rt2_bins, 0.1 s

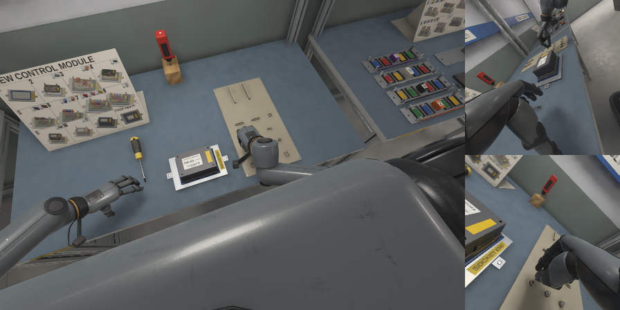R 423 -186 928, 10 -5 -99, 99 -2 10, 0, tips 17 38 124, 24 53 125, 6 54 125, -13 41 60. L 371 279 921, 7 -12 -99, -47 87 -14, 96, tips 17 16 120, 29 -109 121, 6 -110 123, -18 -110 119. Base. Head -20 66. Camera 105 -21 1638, 38 -14 -91, -35 -94 0

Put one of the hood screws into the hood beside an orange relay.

0 131 146 133 128 128 128 254 128 128 128 128 128 128 128 128 128 128 128 128 128 128 128 128 128 128 0 128 128 128 128 128 128 128 128 128 128 128 128 128 128 128 128 128
